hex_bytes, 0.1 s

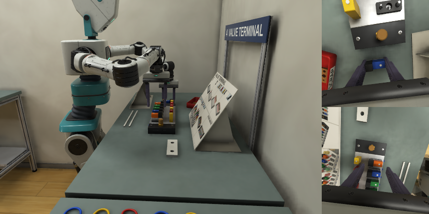R -24 327 1022, 0 100 0, -100 0 7, 72. L 50 439 1380, 0 100 1, -100 0 6, 56. Base. Camera 454, 0 32 95, 100 1 0

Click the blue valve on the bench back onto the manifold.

8008008008008008006F280B7FF75A800800800A52800800800
